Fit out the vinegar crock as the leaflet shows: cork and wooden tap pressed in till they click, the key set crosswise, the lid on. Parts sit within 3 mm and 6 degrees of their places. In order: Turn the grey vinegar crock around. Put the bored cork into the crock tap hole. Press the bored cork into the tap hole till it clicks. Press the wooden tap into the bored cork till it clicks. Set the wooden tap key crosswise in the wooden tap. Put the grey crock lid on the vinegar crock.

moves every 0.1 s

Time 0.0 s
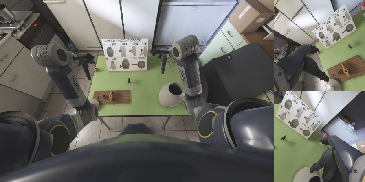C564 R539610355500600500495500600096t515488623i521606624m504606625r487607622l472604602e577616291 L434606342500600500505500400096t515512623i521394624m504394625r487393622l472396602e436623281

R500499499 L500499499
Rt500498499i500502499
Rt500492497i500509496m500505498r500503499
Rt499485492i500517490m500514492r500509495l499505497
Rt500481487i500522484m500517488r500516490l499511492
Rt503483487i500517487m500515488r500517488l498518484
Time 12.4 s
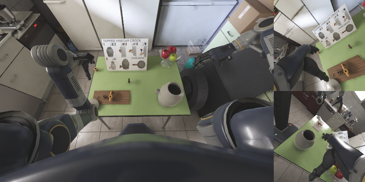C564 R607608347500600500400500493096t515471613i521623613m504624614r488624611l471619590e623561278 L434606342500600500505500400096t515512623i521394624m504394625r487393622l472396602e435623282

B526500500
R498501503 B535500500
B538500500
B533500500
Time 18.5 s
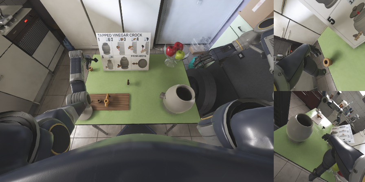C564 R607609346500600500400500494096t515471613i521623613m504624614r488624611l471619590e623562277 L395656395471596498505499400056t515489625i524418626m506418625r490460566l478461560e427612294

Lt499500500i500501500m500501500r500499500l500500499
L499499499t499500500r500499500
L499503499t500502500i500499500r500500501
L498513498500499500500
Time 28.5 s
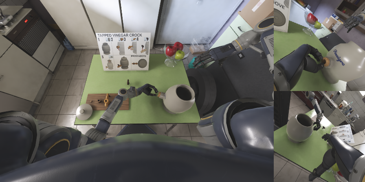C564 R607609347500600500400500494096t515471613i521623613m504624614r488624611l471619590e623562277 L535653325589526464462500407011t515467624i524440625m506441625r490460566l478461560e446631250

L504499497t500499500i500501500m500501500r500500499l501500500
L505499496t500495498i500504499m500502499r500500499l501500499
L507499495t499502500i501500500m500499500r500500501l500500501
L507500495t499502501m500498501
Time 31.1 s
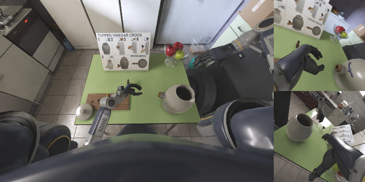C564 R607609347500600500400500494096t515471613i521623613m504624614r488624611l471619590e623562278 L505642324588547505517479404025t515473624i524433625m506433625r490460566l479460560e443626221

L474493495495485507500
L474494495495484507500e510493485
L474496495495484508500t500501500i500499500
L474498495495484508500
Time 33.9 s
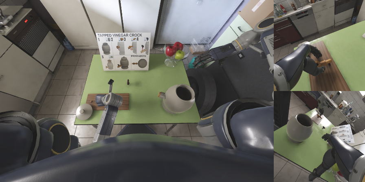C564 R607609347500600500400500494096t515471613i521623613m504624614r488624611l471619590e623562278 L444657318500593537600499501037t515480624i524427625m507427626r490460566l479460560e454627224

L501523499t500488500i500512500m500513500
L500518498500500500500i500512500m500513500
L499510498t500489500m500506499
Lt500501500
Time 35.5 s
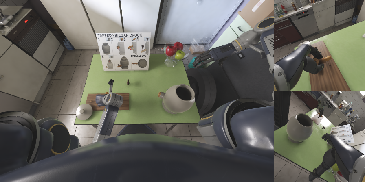C564 R607609347500600500400500494096t515471613i521623613m504624614r488624611l471619590e623562278 L444655318500593537600500501017t515470624i524438625m506439626r490459557l478459552e453627224

L499487499r500499499l500499499
L499496499
hold
Lr500499499l500500499
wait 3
L499500499
hold
hold
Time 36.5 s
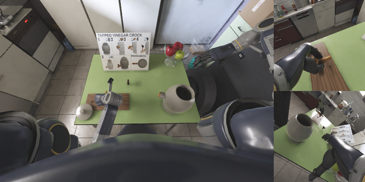C564 R607609347500600500400500494096t515471613i521623613m504624614r488624611l471619590e623562278 L444653318500593537600500501017t515470624i524438625m506439626r490458556l478458551e453627225

L506500500500505500500
L513501501500510500500
L518500502501514500500
L521499502501516500500
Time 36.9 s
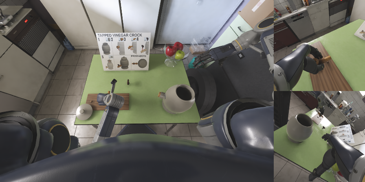C564 R607609347500600500400500494096t515471613i521623613m504624614r488624611l471619590e623562278 L449653319505593537599500488017t515470624i524438625m506439626r490458556l478458551e452626223

L522499502500517500500
L522499503500518500500
L522499504501518500500
L522499504501518500500
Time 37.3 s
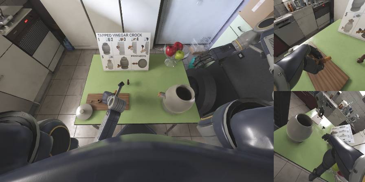C564 R607609347500600500400500494096t515471613i521623613m504624614r488624611l471619590e623562278 L460653320514593535593500462017t515470624i524438625m506439626r490458556l478458551e451625220

L522500504501518499500
L522500503501518499500
L522499503501518500500
L523499504500518500500
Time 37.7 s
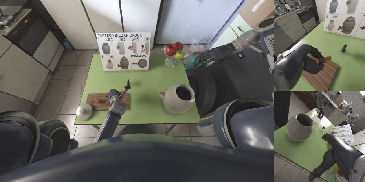C564 R607609347500600500400500494096t515471613i521623613m504624614r488624611l471619590e623562278 L470653322523592531579501438017t515470624i524438625m506439626r490458556l478458551e449625218

L523499505500518500500
L523500504501518500500
L522500503501518500500
L522499503501518500500t500486496r499499500
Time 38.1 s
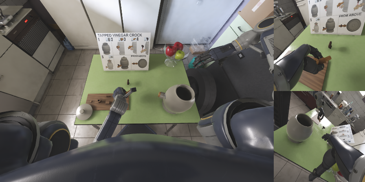C564 R607609347500600500400500494096t515471613i521623613m504624614r488624611l471619590e623562278 L481653324530592523559501419017t515470624i524438625m506439626r490458556l478458551e447626221

L523498504501518499500
L523498505500518499500
L523498505500518500500
L524498504501518500500
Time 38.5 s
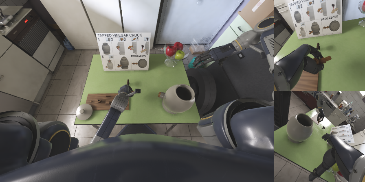C564 R607609347500600500400500494096t515471613i521623613m504624614r488624611l471619590e623562278 L492652326536592514534501406017t515470624i524438625m506439626r489457556l478458551e446628226

L523498504501518500500
L523499504500518500500
L523499504500518500500
L524499504501518499500
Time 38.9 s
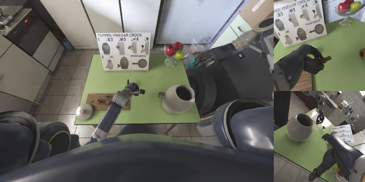C564 R607609347500600500400500494096t515471613i521623613m504624614r488624611l471619590e623562278 L503652327538592505507502400017t515470624i524438625m506439626r489457556l478458551e444630235

L524499505501518499500
L523499505501517500500
L523498505500517500500
L525498504500518500500
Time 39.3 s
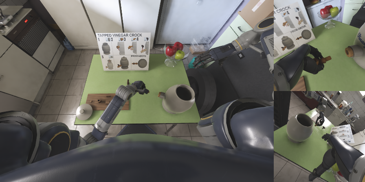C564 R607609347500600500400500494096t515471613i521623613m504624614r488624611l471619590e623562278 L514652330538592495481503402017t515470624i524438625m506438626r489457556l478458551e444631247

L526499503501517499500
L527500500501515499500
L525499496500510500500
L520499494500505500500
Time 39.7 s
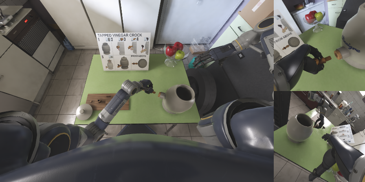C564 R607609347500600500400500494096t515471613i521623613m504624614r488624611l471619590e623562277 L525652330536592487460503409017t515470624i524438625m506438626r489457556l478458551e444630258

L512500495
hold
L499499499
hold
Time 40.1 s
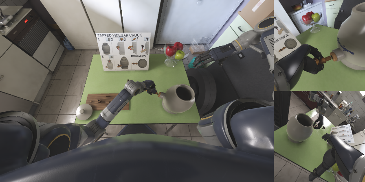C564 R607609347500600500400500494096t515471613i521623613m504624614r488624611l471619590e623562277 L529652328536592487458503409017t515470624i524438625m506438626r489457556l478458551e444630260

hold
L499499498500499500500
L500498497500498500500
L502498496500498501500
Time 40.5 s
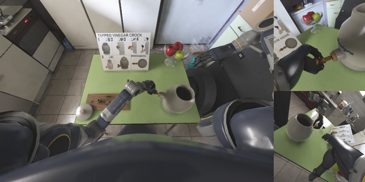C564 R607609347500600500400500494096t515471613i521623613m504624614r488624611l471619590e623562277 L529652328536592487460503408017t515470624i524438625m506438626r489457556l478458551e444630260

L503499496500498501500
L505499496
L506499496
hold
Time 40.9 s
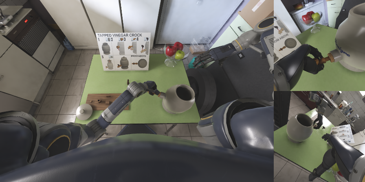C564 R607609347500600500400500494096t515471613i521623613m504624614r488624611l471619590e623562277 L531652327535593488461502408017t515470624i524438625m506438626r489457556l478458551e445630261

hold
hold
L503499497
L507499495
L509500495
